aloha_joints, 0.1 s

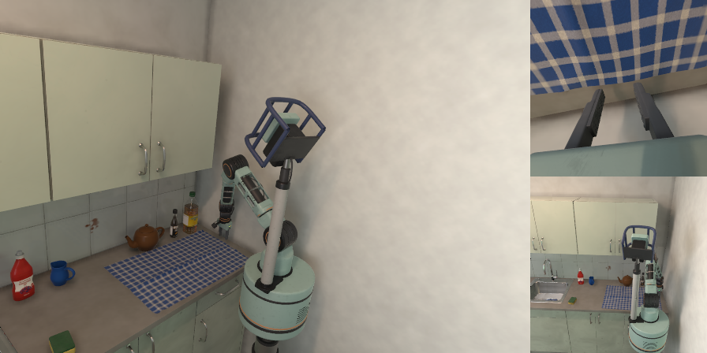R joints 0 49 -23 109 32 22 46, 534 -186 955, 7 -12 -99, 100 1 6, 42. Torso joints 292. Camera -643 1193 1982, 53 -79 -31, -79 -59 14
[0.005, 0.858, -0.394, 1.900, 0.554, 0.378, 0.795, 0.52, 0.292]

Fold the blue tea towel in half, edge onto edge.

[0.001, 0.859, -0.407, 1.941, 0.524, 0.409, 0.776, 0.52, 0.292]
